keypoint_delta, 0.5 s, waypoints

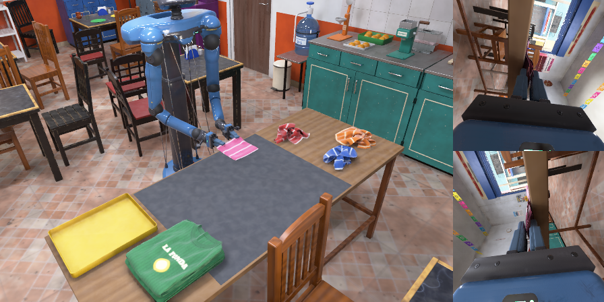R -64 1168 1804, 76 1 -64, 0 100 1, 12. L 27 1168 1881, 50 0 -87, 0 -100 0, 12. Base. Camera 1981, -2 56 83, 100 3 0

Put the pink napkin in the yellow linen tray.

R500509500500511500500487500 L500508500500507500500495500 B500500500
